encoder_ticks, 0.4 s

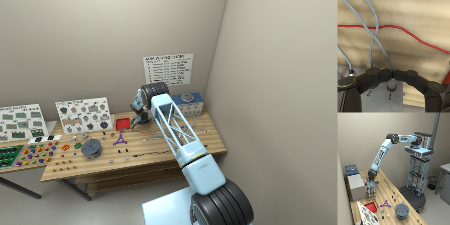R joints -8 75 6 65 -27 33 -52, 916 122 51, 18 -13 -98, 13 99 -10, 1, tips 0 -15 158, 30 117 163, 0 9 160, -30 116 164. Torso joints 722. Base. Camera 16 178 1075, 67 -22 -71, -31 -95 0
1959,2905,2115,2787,1743,2428,1453,1,0,-15,158,30,117,163,0,9,160,-30,116,164,722,0,0,2048

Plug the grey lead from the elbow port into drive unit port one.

1960,2913,2115,2766,1738,2430,1443,0,0,-11,156,30,116,164,0,4,157,-30,117,163,722,0,0,2048
